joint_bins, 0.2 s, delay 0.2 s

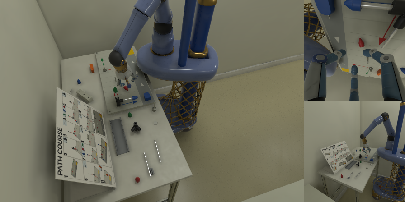R joints -87 35 -31 111 5 60 58, 260 276 113, -1 -42 -91, 100 -8 2, 50, tips 0 -33 147, 29 17 147, -28 17 146. Torso joints 563. Base. Camera 69 1065 868, 4 -64 -77, -100 -5 -1

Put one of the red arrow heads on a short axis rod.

128 126 135 144 103 95 96 89 128 128 128 128 128 128 128 128 128 128 128 128 128
